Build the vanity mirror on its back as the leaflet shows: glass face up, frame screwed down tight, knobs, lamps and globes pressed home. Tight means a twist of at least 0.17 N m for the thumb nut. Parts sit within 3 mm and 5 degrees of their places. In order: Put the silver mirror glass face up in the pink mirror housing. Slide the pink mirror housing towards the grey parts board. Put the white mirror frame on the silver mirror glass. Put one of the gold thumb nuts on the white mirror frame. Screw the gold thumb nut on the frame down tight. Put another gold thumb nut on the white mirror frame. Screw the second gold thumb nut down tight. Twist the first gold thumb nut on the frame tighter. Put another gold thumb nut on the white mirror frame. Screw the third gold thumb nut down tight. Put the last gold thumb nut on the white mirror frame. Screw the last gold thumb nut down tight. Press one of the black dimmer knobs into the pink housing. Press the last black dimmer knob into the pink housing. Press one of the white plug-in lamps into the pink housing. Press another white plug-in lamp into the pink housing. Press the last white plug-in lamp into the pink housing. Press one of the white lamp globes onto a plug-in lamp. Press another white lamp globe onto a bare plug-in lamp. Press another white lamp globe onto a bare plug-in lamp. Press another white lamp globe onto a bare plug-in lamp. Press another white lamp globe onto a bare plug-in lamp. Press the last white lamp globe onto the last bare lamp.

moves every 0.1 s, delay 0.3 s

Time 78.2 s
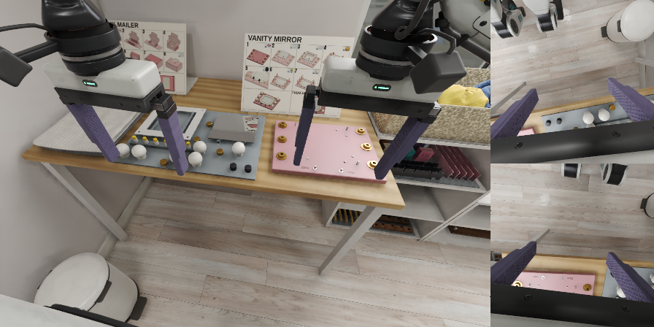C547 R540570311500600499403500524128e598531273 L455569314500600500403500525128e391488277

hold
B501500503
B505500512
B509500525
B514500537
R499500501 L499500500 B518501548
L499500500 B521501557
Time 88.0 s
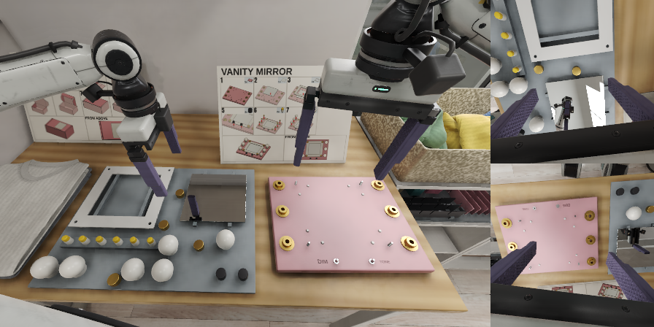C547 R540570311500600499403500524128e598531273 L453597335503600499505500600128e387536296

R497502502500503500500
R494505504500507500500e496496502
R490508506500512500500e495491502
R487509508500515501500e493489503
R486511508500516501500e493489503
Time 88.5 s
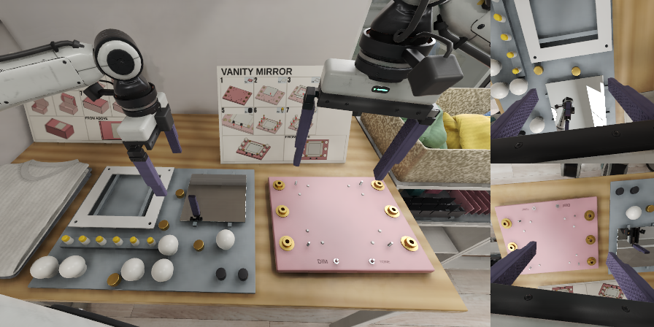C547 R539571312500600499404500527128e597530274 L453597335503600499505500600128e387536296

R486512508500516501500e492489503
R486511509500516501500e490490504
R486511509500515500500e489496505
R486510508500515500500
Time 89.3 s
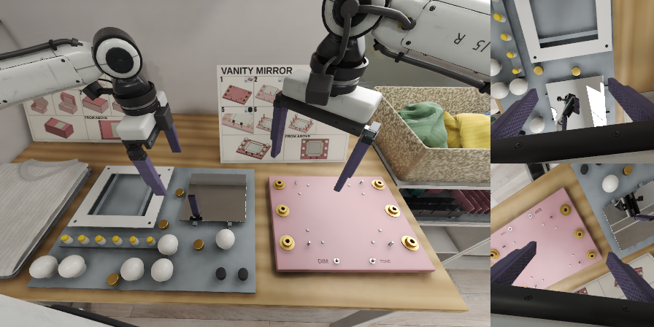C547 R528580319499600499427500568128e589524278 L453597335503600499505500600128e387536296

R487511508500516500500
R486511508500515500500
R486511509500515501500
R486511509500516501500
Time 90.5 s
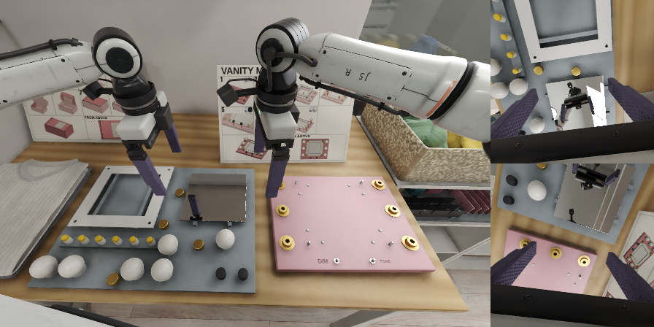C547 R509594331496600499493500600128e569531285 L452597335503600499505500600128e387536296

R499501500
R500500500501500501500
hold
hold
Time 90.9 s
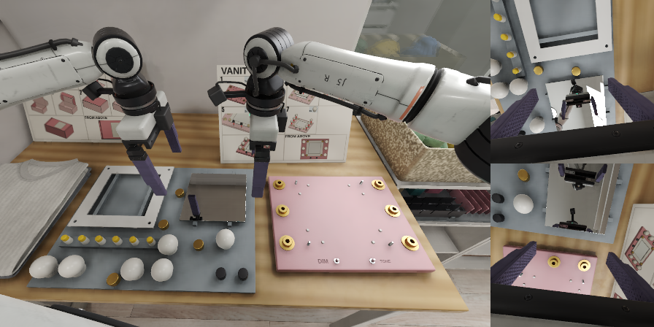C547 R506597333496600499504501600128e567532285 L453597335503600499505500600128e387536296

R499505500500500500489 L500506501500500500489
R499512501500500500468 L500512501500500500468
R499519501 L500519500
R498524501500499500460 L500524500500500500460
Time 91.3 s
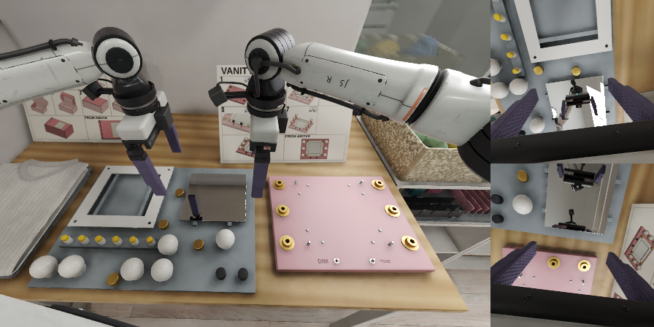C547 R506597333496600500504500600128e567532285 L453597335503600499505500600128e387536296

R497526502500499500462 L500526501
R497526502500500500469 L501526501500500500484e501504501
R498526501 L501526500
R498525500 L500524500
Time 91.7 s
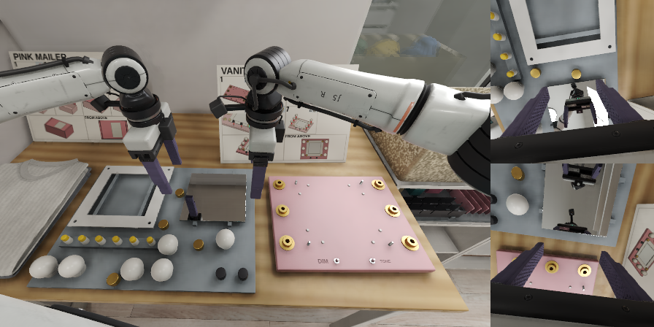C547 R506605333496600500503500600092e567536286 L452604335503600499505501600075e387539296

R498520500 L500520501
R499514500 L500515501
R500507501 L500508500
hold
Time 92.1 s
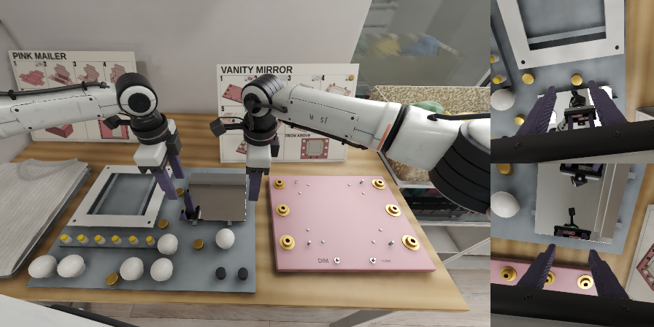C547 R504617333496600500503501600061e564542286 L453616335503600499505501600059e388542297

hold
hold
R500501500 L500501500500499500500
R500503500 L500502500
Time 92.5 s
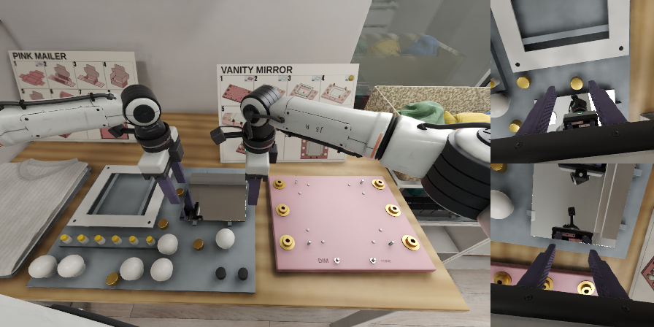C547 R504620334496600500503500600061e564543286 L453619336503600499505501600059e388542297

R500505499 L500504500
R500506499 L500506500
R500507500 L500506500
R500506500 L500506500
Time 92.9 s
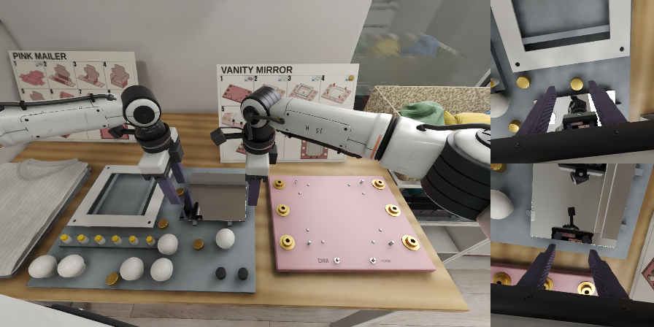C547 R504620334496600500503500600061e564544285 L453620336503600499504501600059e388542297

R499505500 L500505500
R499504500 L501504500
R498503500 L502502501501499500500
L502501501
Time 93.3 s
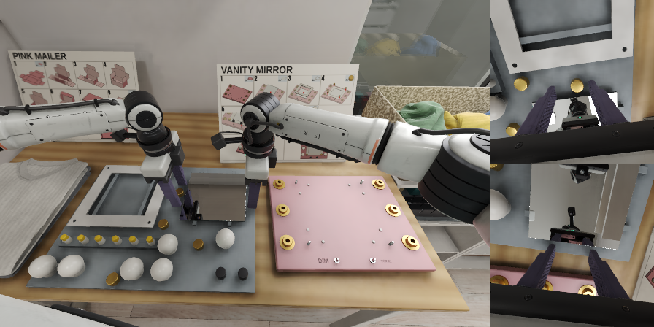C547 R504623333496600500503500600061e564545285 L453623336503600499504501600059e388544297

R498500500 L503500500500500500500
R498500500
R498500500 L502499500
R498500500 L502500500
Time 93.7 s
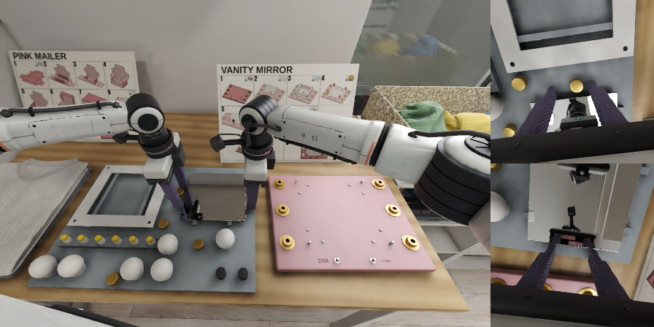C547 R503624333496600500503500600061e563546285 L454624336503600500503500600059e389544297

R498500500500499500500 L503500500
R497500500
R497500500500500500500 L503500500
hold
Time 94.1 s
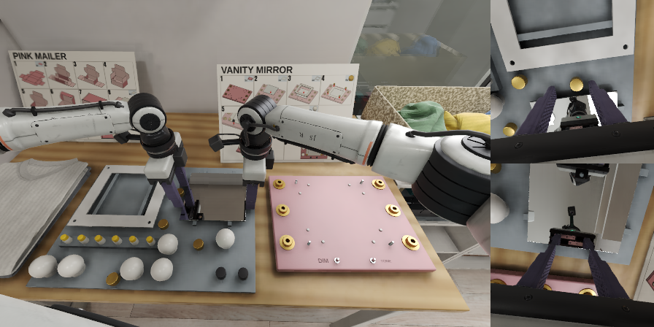C547 R503624334496600500503500600061e562546286 L454624336502600500503500600059e389544298

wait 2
L504500500
R496500500
R495500499 L505499500
R495498499 L505498500
R495496499 L505496500
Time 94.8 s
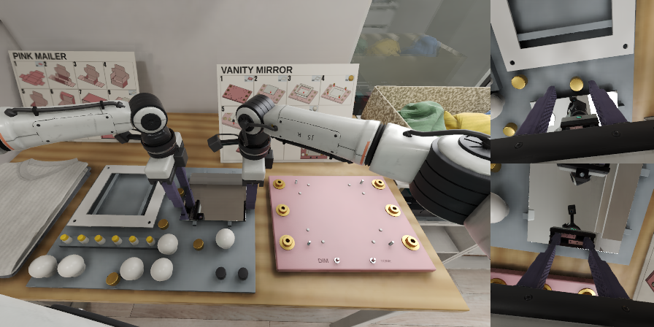C547 R503624334497600500503500600061e561546286 L454624336502600500504500600059e389544298

R495495499 L505494500
R494494499 L505494500
R494495499 L505495501
R494496499 L504496501
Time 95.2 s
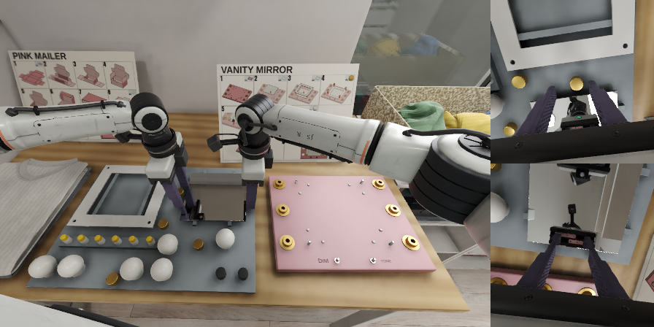C547 R503624333498600500503500600061e561545285 L454623336502600500504500600059e390544298

R494497499
L505498500
L505498500
hold
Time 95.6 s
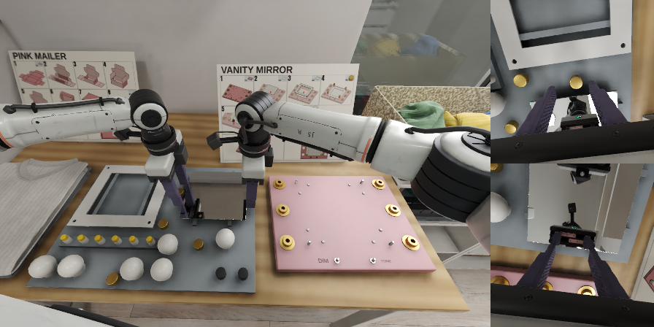C547 R503622333498600500503500600061e561545286 L454622336501600500504500600060e390543298

R494498499
R494496499 L505497500
R494494499 L505494500
R494492499 L505492500
R494490499 L504490500
R494489499 L505490500
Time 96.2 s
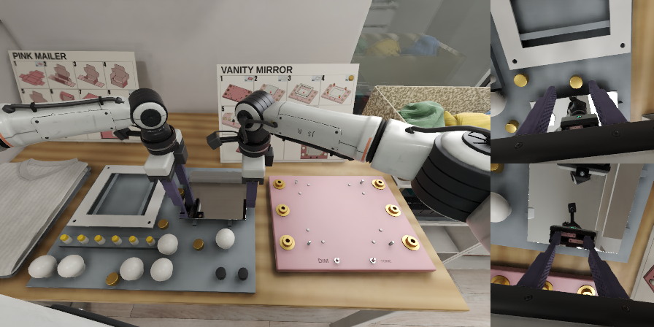C547 R503622333498600500503500600061e562544286 L454621336501600500504500600060e389543298

R495489499 L506490500
R498490499 L509490500
R501491498 L512490499
R506493497 L517493498
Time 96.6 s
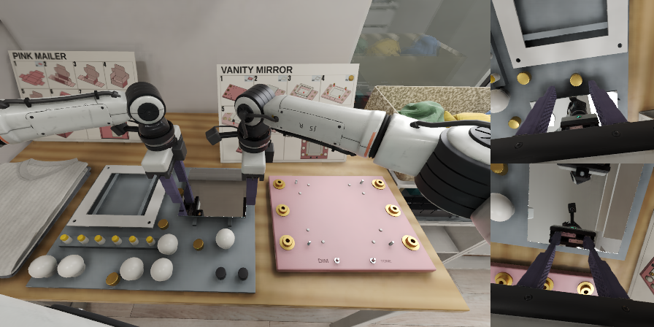C547 R503618333498600500503500600061e562543286 L454618336501600500504500600060e389542298

R509496497 L520496498
R511498497 L522497498
R511498497 L522498498
R511498497 L522498498
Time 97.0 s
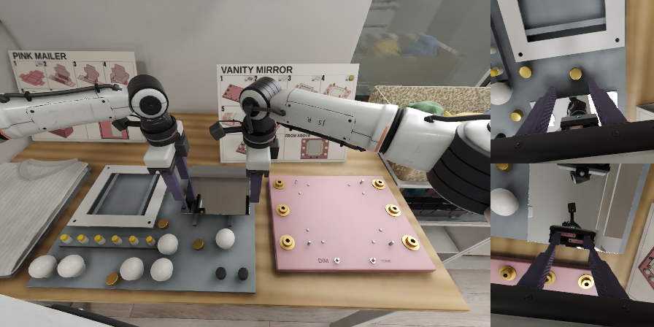C547 R507615333498600500503500600061e567541285 L458615335501600500504500600059e392542300

R511498497 L521499497
R511499497 L521499497
R511499497 L522499498e513498508
R511498496 L522499498
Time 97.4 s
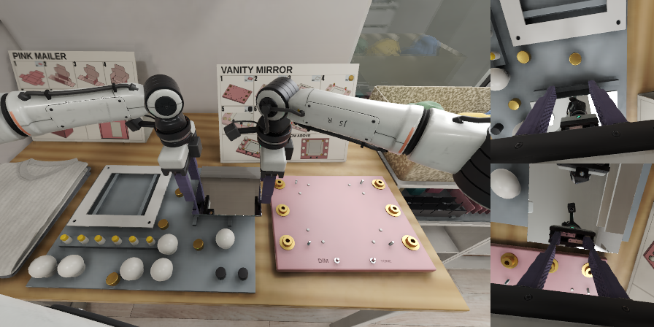C547 R514615332498600500503500600061e573541284 L465614334501600500504500600060e396542303

R511498496500500502500 L522498497
R512499496 L524498498
R514499496 L525498500
R513499495 L525498500501498497500
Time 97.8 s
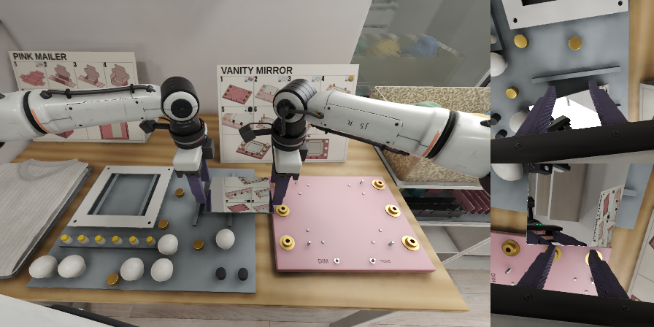C547 R520615331497600500503500600060e579541282 L472615333501600499504501600060e401542306

R511498496 L523499497
R512499497 L523498498
R514500496 L525498500
R514500495 L527498501
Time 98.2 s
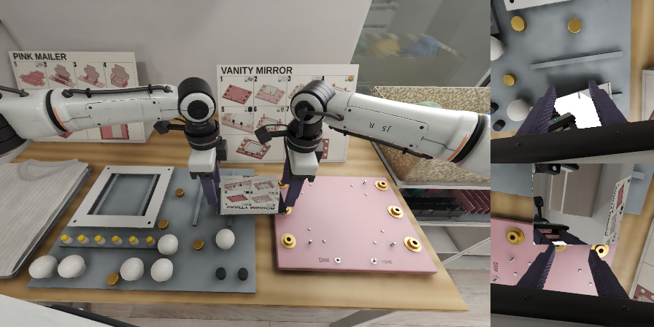C547 R529615330497600500502500600060e587540279 L479615331500600499504501600060e409543310

R514499495 L527498501
R513499494 L527497501
R513499494 L527497501
R513500494 L527497502
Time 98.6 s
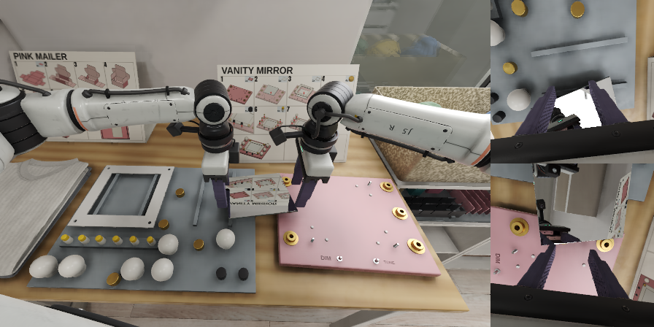C547 R536615329497600501503499600060e593540277 L486615330500600498505502600060e416544312

R513500494498499501500 L528497502
R513500493 L528498502e516498504
R512499493 L528498502
R512499493 L527497502
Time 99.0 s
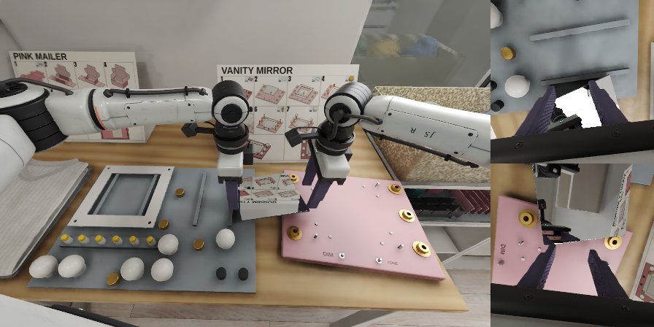C547 R543615328497600501502499600060e598540274 L494615328499600498505502600061e422544314

R512499494 L527496502
R512500494 L527497502
R513500494 L528497503
R513500494 L528497503
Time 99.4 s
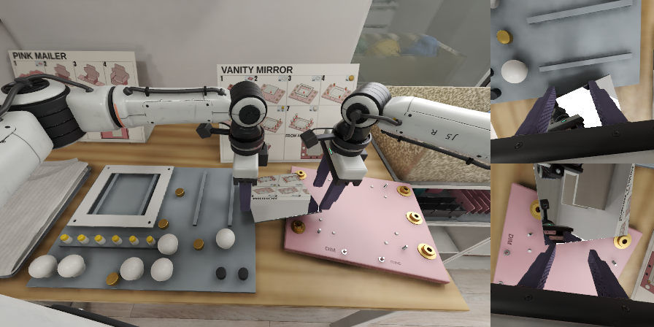C547 R550615327498600501501499600060e602540271 L500615327499600498505503600061e427543315

R510499496 L525498500502497496500
R508498497e509497492 L524499497
R508498498e508495493 L523498496
R508498499e508498492 L524498496500498497500
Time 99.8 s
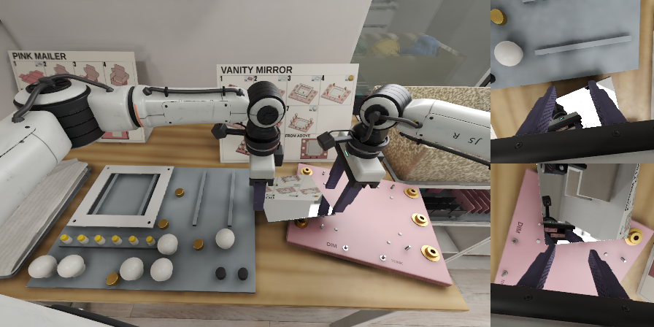C547 R559615325499600500501500600061e607540266 L509614327500600499504501600059e436544316

R509499498 L524498497
R510499498 L525498497
R509500498 L524499496
R509499498501501503500 L524498496
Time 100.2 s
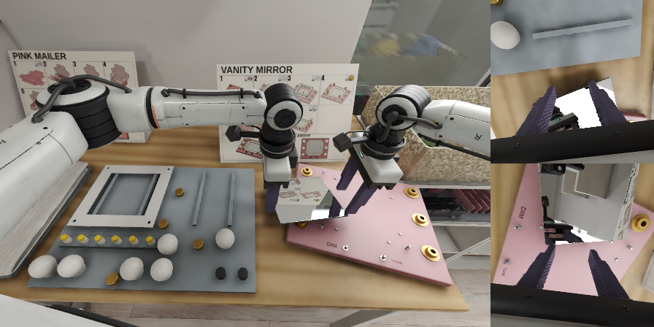C547 R566616323499600499501501600061e611540263 L516616326500600500503500600059e443544315

R509499498 L524498497
R509499498 L524498497
R509499498500501503500 L524498496
R510499497 L526497499
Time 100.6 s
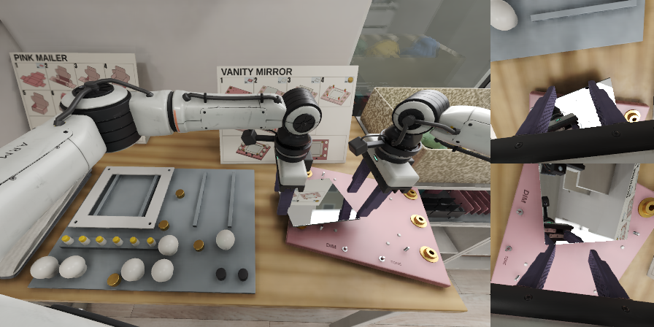C547 R572616322499600500500500600061e614540260 L522616325500600500503500600059e448545315

R511500495 L527498499
R508501497 L524500497
R504502499 L520502496
R499505500 L516505497
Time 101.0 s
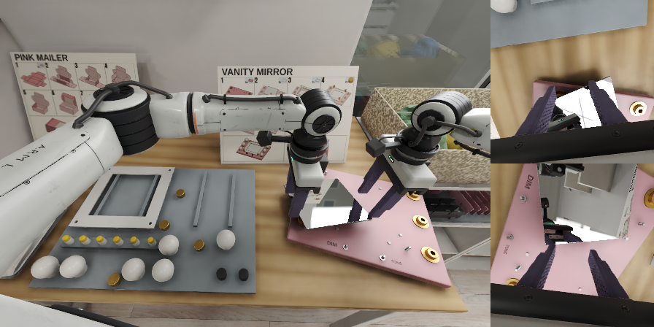C547 R580616321498600500500500600061e617540255 L531616324500600499503501600059e458545313

R496507500 L512507497
R493505500 L509505498
R492503501 L508503498
hold
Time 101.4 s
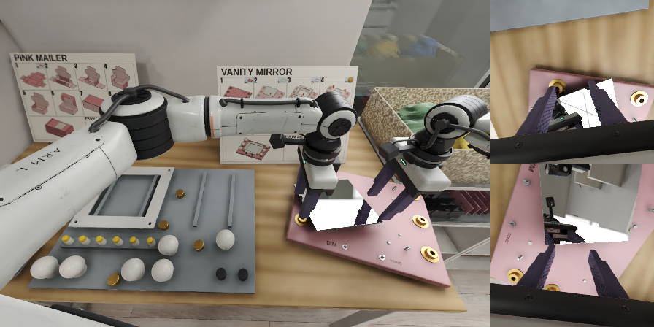C547 R585618320498600500500500600061e619541254 L535618323500600500503500600059e462546312

L507500498
R491499501
hold
hold
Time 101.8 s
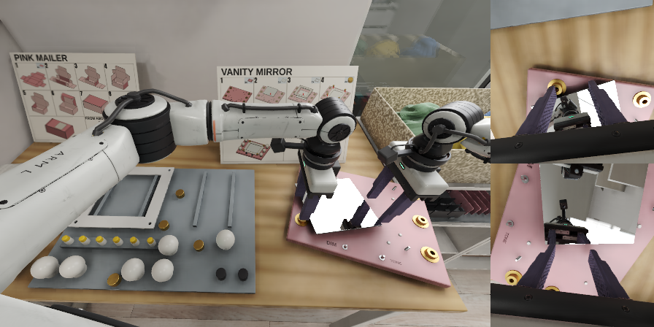C547 R585620320498600500500500600061e618541254 L536619323500600500503500600059e462547312

L507500498500498497500
L507500498500497497500
L506499498499496497500
L506499498499496497500
L506499498500495497500
L506499498500495497500
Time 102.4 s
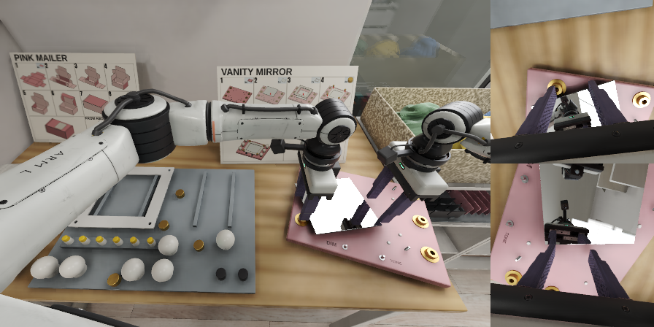C547 R585620320498600500500500600061e618541254 L536619323500600501501499600059e461547312

L506499498500495497500
L506499498500495497500
L506499498500496497500
L506499498499496497500
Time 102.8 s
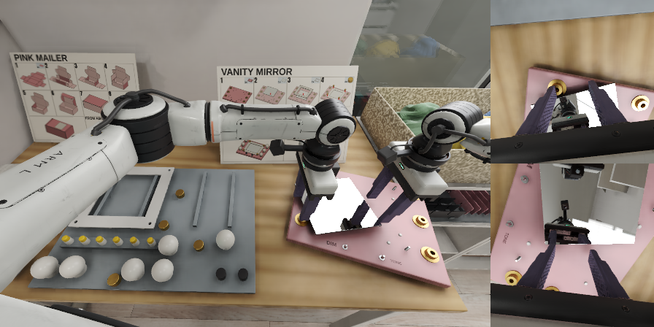C547 R585620320498600500500500600061e618541254 L535619323500600501496499600059e461547312

L506499497499495497500
L506499497500495497500
L506499498500496497500
L506499498499496497500
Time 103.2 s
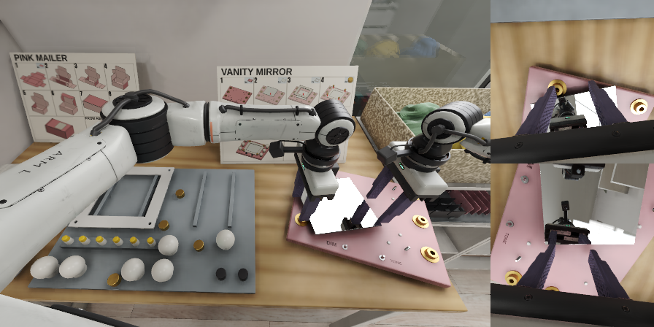C547 R585620320498600500500500600061e618541254 L535619322500600502492498600059e461547312

L506499498499495497500
L506499498500495497500
L506499498500496497500
L506499497499496497500e499498501
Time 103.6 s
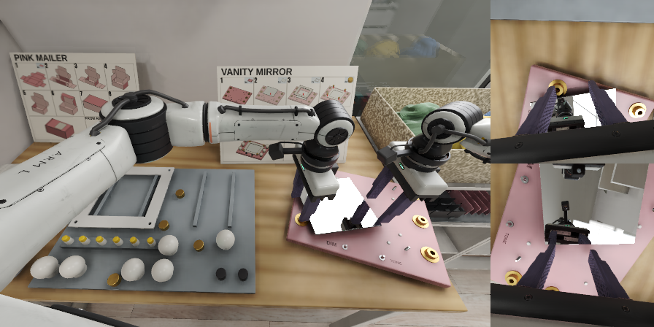C547 R585620320498600500500500600061e618541254 L534619322500600501487499599059e460548312

L507499497499496497500
L507498498498497496500
R492498501 L507498499497498496500
L507499499497499496500
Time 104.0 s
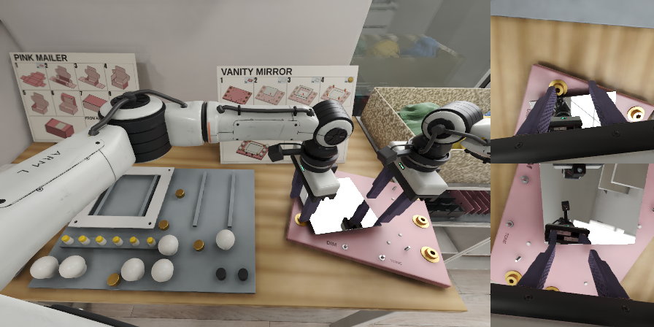C547 R585620320498600500500500600061e619541254 L534619322500600501482499598059e460546312

L507500498497499496500
L507500498496499496500
L507500498496499497500
L507499499497499497500
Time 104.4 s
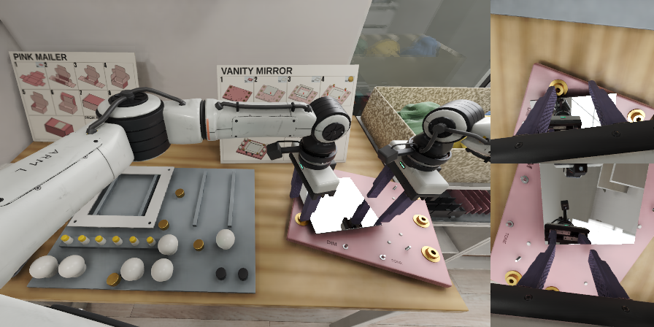C547 R585619320498600500500500600061e618541254 L534619322502600498481503598059e459547312

L508499498498500497500
L508499499499501497500
L508499499499501497500
L508499499499501497500
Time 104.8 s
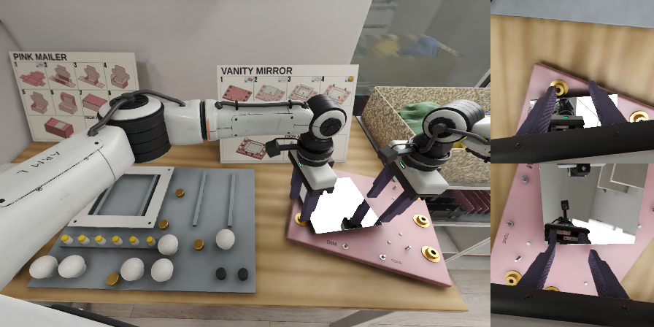C547 R585620320498600500500500600061e618541254 L534619322502600493481507598059e459548312

L508499498500501497500
L508499498500501497500
hold
hold
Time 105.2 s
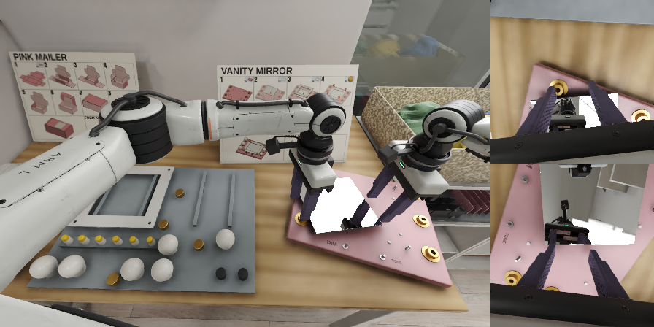C547 R585620320498600500500500600061e619541254 L534620322502600492485509598059e460548312

R492499501500501503500
R492499501499500503500
hold
R491499500498500504500
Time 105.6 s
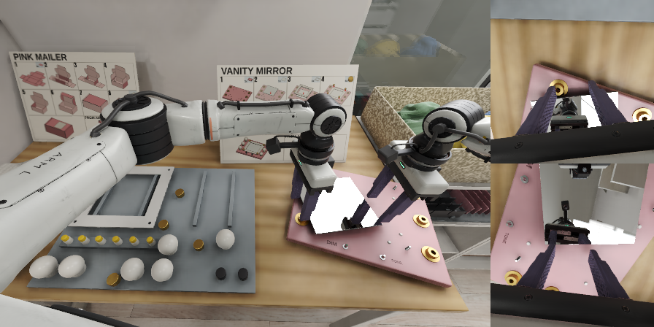C547 R585620320498600499500501600061e618541254 L534620322502600492486508599059e460548312

R491499500498500504500
R491499501498500504500
R491500501498499504500
hold
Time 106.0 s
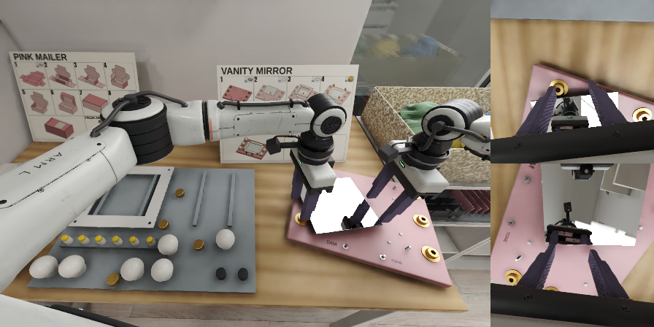C547 R585620320497600497498503600061e618541255 L534620322502600492486508599059e460548312

R491500501498500503500
R491500501498500504500
R491500501498500504500
R491499501498500503500
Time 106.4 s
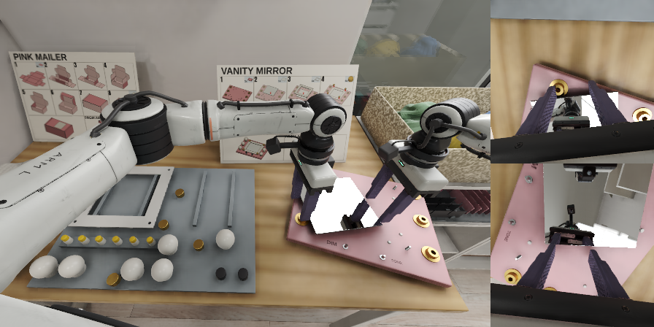C547 R585620320496600494496506600061e617542256 L534620322502600492486508599059e460548312

R491499501498500503500
R491499501499499504500
R491499500499499504500
R491499500500499503500
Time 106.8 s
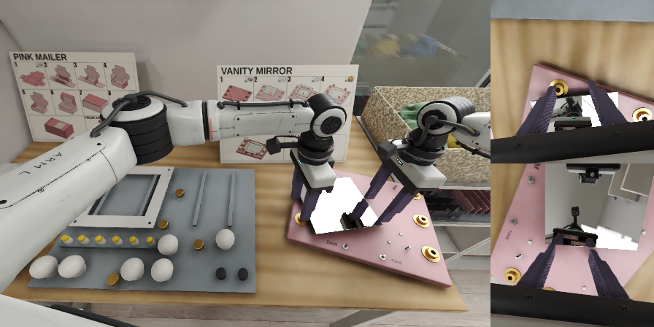C547 R585620320495599490494510599061e615542258 L534620322502600492486508599059e460548312

R491499501500498502500
hold
R492498501500499503500
R492498501500498503500
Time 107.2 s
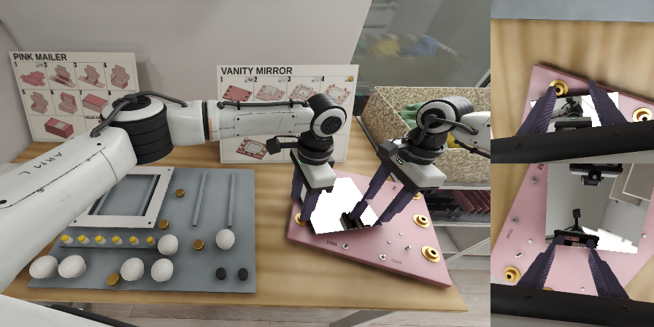C547 R584620320494599489490510599061e615542258 L534620322502600492486508599059e460548312

R492499501500498503500
R492499501500499503500
R492499500500499503500 L508498499500499496500
R492499500500498503500
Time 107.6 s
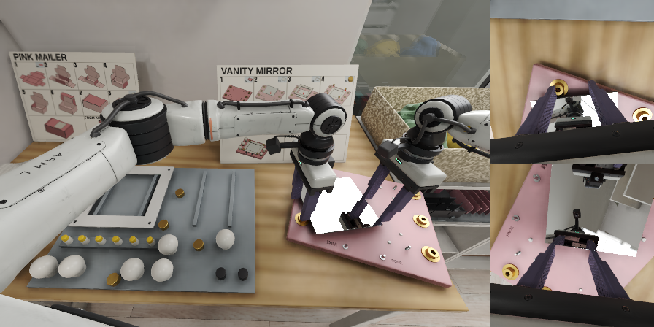C547 R584620321495599489486510598061e614542259 L534620322502600492486509599059e460548312

R492499500500497503500 L508498500
R491500500500497503500
R491500499500496503500 L508498500
R491499499
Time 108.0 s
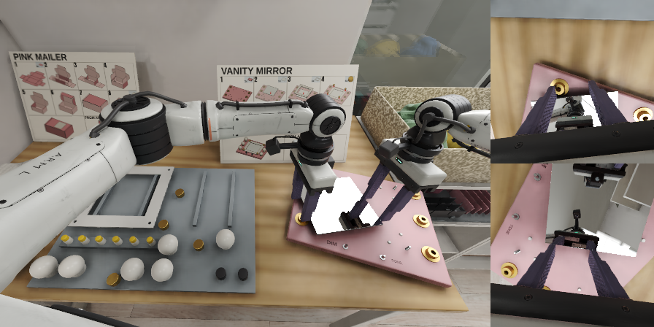C547 R584620321494599489484510598061e614542259 L535620322503600491486509599059e460548312

hold
hold
hold
hold
R491498499 L508497501
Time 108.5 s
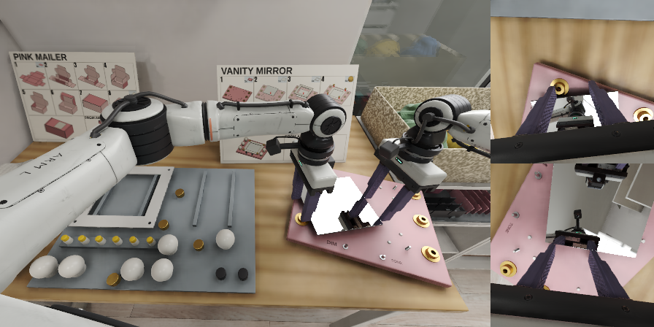C547 R584620321495599489483510598061e614542259 L535620322503600491486509599059e460548312

R491497499 L508496501501499497500
R491496499501497503500 L508494500502499497500
R490496498 L507494501
R490496499 L507494501
R490496499500497504500 L507494501501500496500
R491496499501497504500 L508495501502500496500
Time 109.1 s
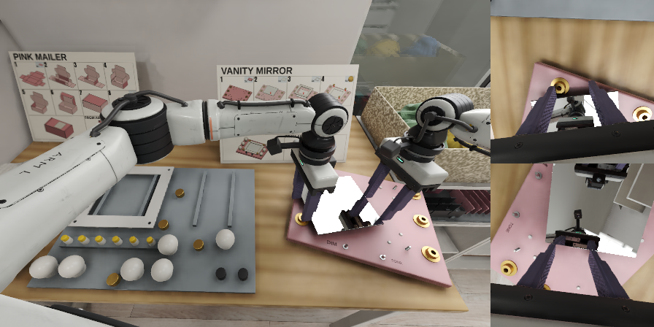C547 R585619321495599490483509598061e615542259 L535619321502600492485508599059e460548312

R491496499 L508495501
R491496499 L508494500
R490496499501497503500 L507494500501499497500
R490496499 L507494501502500497500
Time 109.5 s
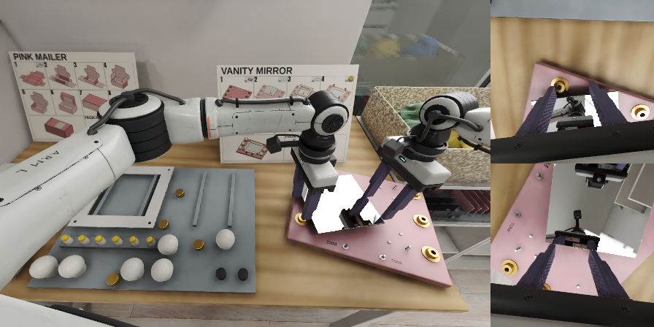C547 R585618321494599491483508598061e615541258 L535617322503600494486507599059e460547312

R490496499 L508495501502500497500
R490496499
hold
hold
